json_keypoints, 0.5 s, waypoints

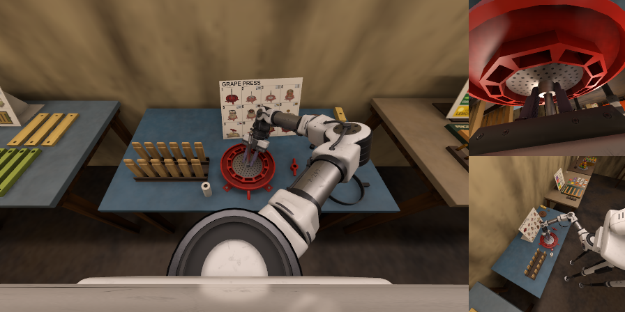R 664 -64 829, -54 31 -78, -49 -87 0, 29. Base. Head 0 54. Camera 243 0 1465, 58 0 -81, 0 -100 0
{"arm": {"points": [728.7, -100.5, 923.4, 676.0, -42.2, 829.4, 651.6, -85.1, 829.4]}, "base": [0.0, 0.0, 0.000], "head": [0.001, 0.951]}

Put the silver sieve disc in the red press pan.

{"arm": {"points": [728.7, -99.2, 920.6, 683.6, -29.6, 825.9, 645.9, -96.0, 825.7]}, "base": [0.0, -0.2, 0.000]}
